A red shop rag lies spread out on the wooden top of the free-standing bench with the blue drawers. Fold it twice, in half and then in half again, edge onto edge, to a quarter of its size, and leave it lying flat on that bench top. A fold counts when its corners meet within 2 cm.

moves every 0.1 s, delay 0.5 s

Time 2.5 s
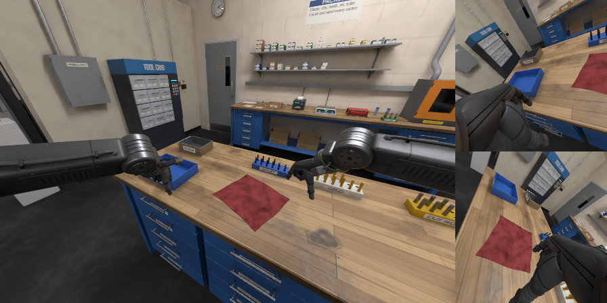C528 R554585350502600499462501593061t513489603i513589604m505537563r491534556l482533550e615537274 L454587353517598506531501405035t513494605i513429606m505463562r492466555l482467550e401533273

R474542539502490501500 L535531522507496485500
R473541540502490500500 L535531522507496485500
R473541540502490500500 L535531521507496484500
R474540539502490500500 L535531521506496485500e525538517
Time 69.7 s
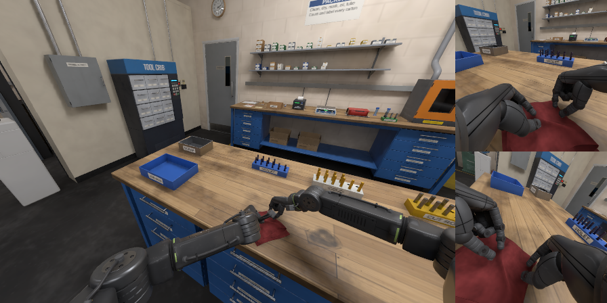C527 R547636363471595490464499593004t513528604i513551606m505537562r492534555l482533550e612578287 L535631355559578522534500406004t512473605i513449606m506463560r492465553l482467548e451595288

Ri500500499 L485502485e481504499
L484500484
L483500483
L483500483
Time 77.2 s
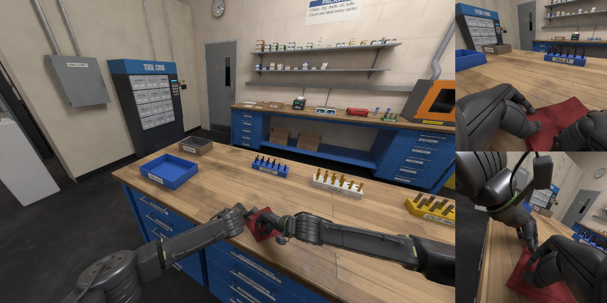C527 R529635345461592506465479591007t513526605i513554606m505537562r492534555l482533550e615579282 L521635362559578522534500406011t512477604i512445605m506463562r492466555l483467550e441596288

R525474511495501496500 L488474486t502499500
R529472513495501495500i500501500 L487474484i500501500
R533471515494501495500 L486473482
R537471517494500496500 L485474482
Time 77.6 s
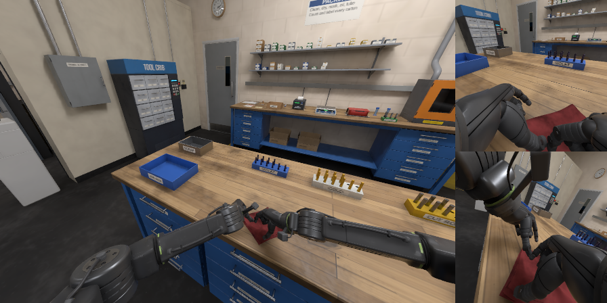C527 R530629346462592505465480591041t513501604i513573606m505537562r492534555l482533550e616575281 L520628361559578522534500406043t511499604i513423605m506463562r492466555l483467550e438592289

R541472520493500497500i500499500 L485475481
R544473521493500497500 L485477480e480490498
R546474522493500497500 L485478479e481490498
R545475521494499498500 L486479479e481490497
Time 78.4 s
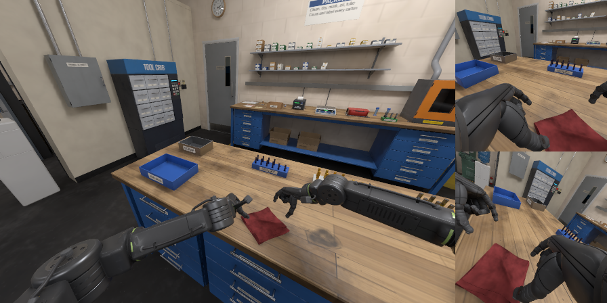C527 R554613357470595493465495593042t513502604i513576605m505537562r492534555l482533550e619566277 L512612351559578522535500406042t513498604i513424605m506463562r492466555l483467550e425587288

hold
hold
R496505499502504501500 L515507508498504500500
R493511499504508502500 L530515517496509499500
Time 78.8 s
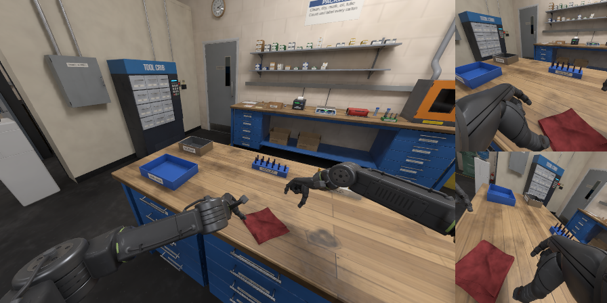C527 R562609361471595490464499593042t513502604i513576605m505537562r492534555l482533550e619565277 L509609348559578522535500406042t513498604i513424605m506463562r492466555l483467550e421586287

R491517499505511503500 L543522524494512499500
R491519499506512503500 L548525527493514498500e548492514
R490518498506512503500 L550525527493514498500e552486513
R490518498507512503500 L549524528493514498500e560487510
R488520497506512503500 L546525526494513498500e565494504
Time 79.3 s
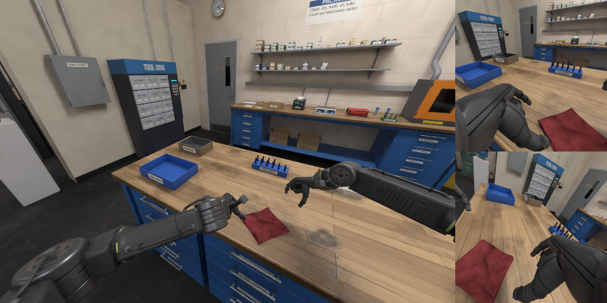C527 R562609361470595491466498594042t513502604i513576605m505537562r492534555l482533550e619565277 L511610349559578520533499405042t513498604i513424605m506463562r492466555l483467550e425586289

R487523497505510503500 L541528523495511498500e569501498
R487525496504507502500 L530532515e556507493
R488525496 L519533506
R491518496 L511527497
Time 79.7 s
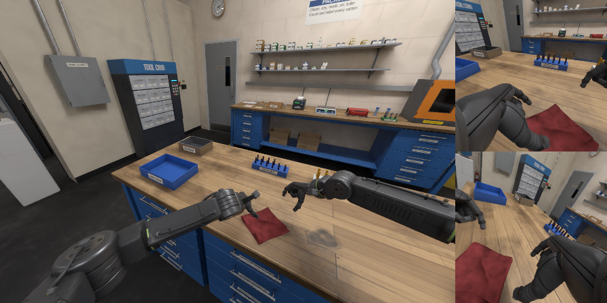C528 R559615361467594501479492597042t513502604i513576605m505537562r492534555l482533550e619565276 L527618357562578504518490402042t513498604i513424605m506463562r492466555l483467550e440583292

L507518492
L505512491
L504508491
hold
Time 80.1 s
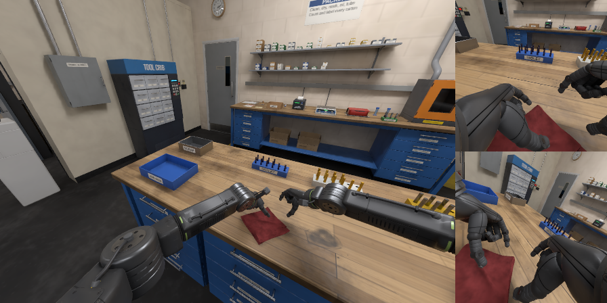C528 R555623361465593509490486599042t513502604i513576605m505537562r492534555l482533550e618568277 L539627364563577491506484401042t513498604i513424605m506463562r492466555l483467550e458584291

hold
hold
hold
hold
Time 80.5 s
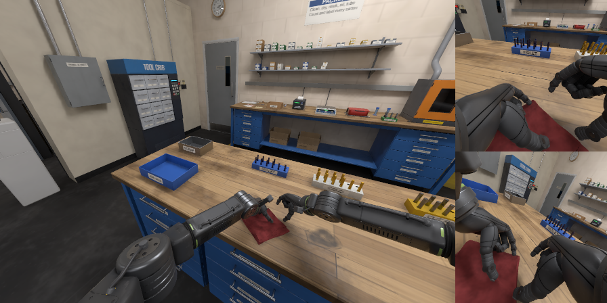C528 R554626361465593510491485598042t513502604i513576605m505537562r492534555l482533550e618569277 L542634362564577492506485401042t513498604i513424605m506463562r492466555l483467550e460587290

Li499500500
hold
L499499497
hold
hold
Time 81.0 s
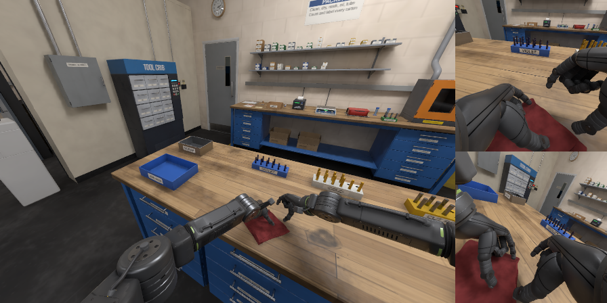C527 R554627361465593510491486599042t513502604i513576605m505537562r492534555l482533550e618569277 L542635361564577492506485401042t513498604i513423605m506463562r492466555l483467550e460588290

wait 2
R498509498 L499500499
R497518497 L499501499
R498523496
R499521495
R502515493 L499500498
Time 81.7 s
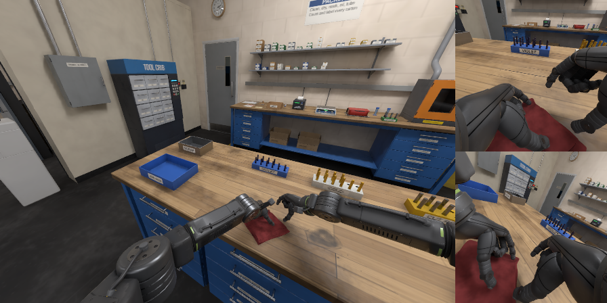C527 R554627361465593510491486599042t513502604i513576605m505537562r492534555l482533550e618569277 L542635361563577492506485401042t513498604i512423605m506463562r492466555l483467550e460588290

R504508492500500500500
hold
hold
hold
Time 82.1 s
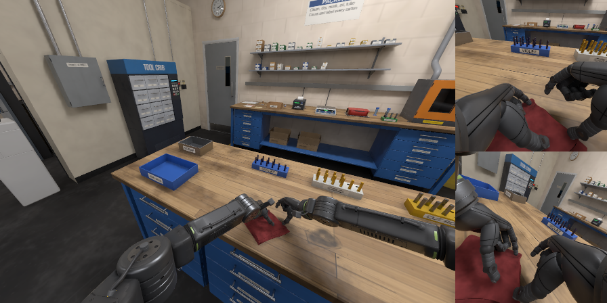C527 R553633360465593510491486599042t513502604i513576605m505537562r492534555l482533550e618571278 L542635361564577492506485401042t513498604i513424605m506463562r492466555l483467550e460588290

hold
R500500498
R500501498
R500501497
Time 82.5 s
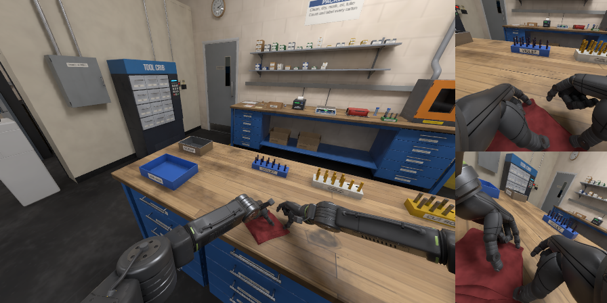C527 R554635358465593510491486599042t513502604i513576605m505537562r492534555l482533550e618571277 L542635361564577492506485401042t513498604i513424605m506463562r492466555l483467550e460588290

R501500497
R501500496
R501500496t499499500
hold
Rt499498500
Rt498497500
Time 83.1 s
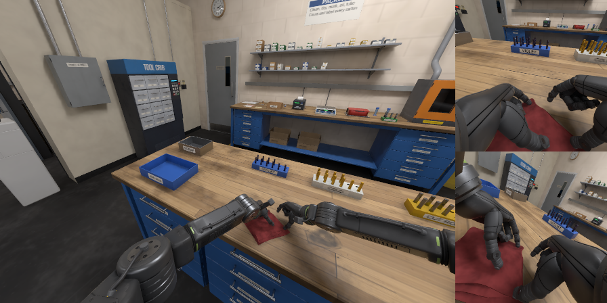C527 R555635358465593510491486599041t513503604i513576605m505537562r492534555l482533550e618571277 L542635361564577492506485401042t513498604i513424605m506463562r492466555l483467550e460588290

hold
hold
hold
Rt498497499
L499496498
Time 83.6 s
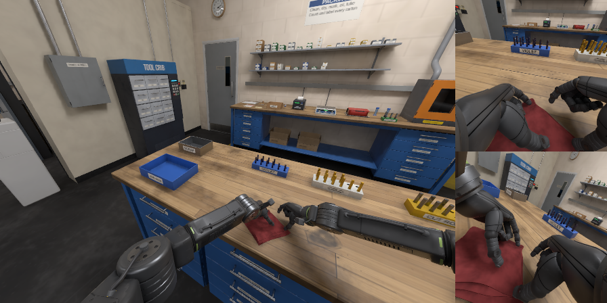C527 R555635357465593510491486599041t513503605i513576605m505537562r492534555l482533550e619570277 L542635361564577492506485401042t513498604i513424605m506463562r492466555l483467550e460588290

Rt498496499 L499490498
L498483499
Rt498497500 L498479499
R500498499 L496477498
R500495498t498499500 L493478496
R500490498 L489477495i501500500
R499485498t498501500 L484477494e477489505
R500480499500499500500t501502500 L479476492
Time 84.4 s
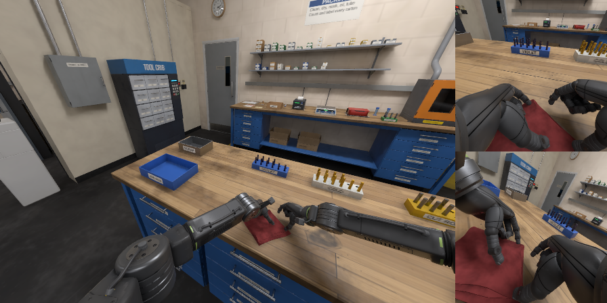C527 R555635357465593510491486599043t513501604i513576605m505537562r492534555l482533550e619570276 L542632361563577492506485401042t513498604i512424605m506463562r492466555l483467550e459586291

R501477500499498499500 L474476489501498500500
R504473502497497499500 L469477485503494500500
R507470503496495498500 L464479482505491501500
R509467505495493498500 L460481479506488501500
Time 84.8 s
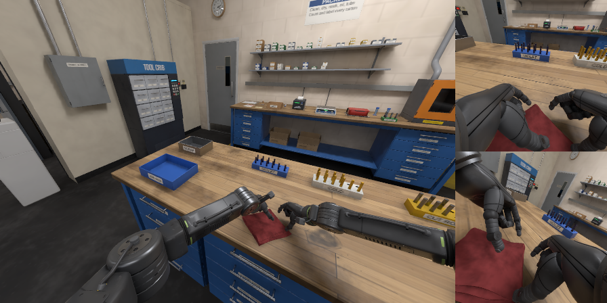C528 R555634357465593510491486599044t511500604i513576605m505537562r492534555l482533550e619569276 L540625360563577492506485401042t513498604i513424605m506463562r492466555l483467550e453584292

R509465506494492497500 L456481478507486501500e453498493
R510463507493491497500 L454480476508485501500
R511460507493490497500 L451480475508484502500
R509465505494491498500 L458482478507486502500
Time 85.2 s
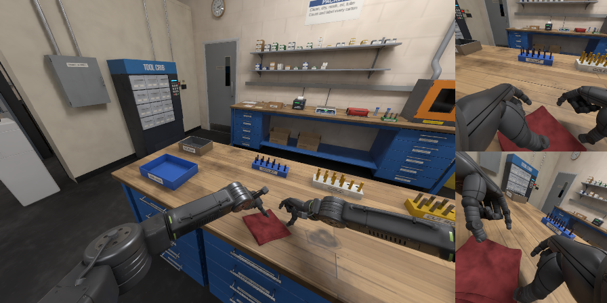C528 R556627358466594508489488599042t512502604i513576605m505537562r492534555l482533550e620566275 L532618357563577496510487401042t513498604i513424605m506463562r492466555l483467550e441581293

L472488485505491501500
R502488500 L486494492
hold
hold
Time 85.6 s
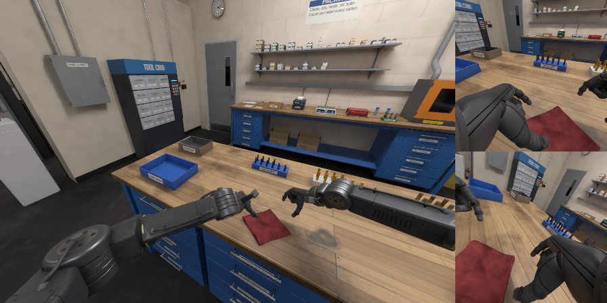C527 R560616360468595499480495598042t512502604i513576605m505537562r492534555l482533550e620565275 L518612351562578512525495403042t513498604i513424605m506463562r492466555l483467550e426581290

hold
hold
hold
hold
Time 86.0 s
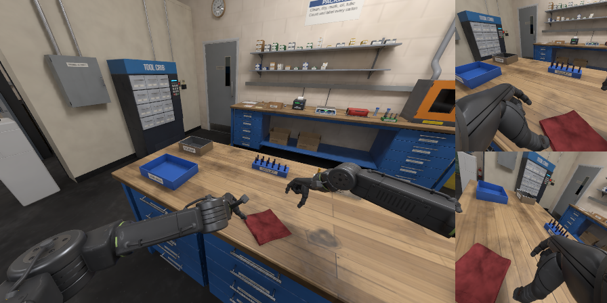C527 R562609361470595492474499596042t512502604i513576605m505537562r492534555l482533550e619565276 L509608347559577522535501406042t513498604i513424605m506463562r492466555l483467550e421581289

hold
hold
hold
hold
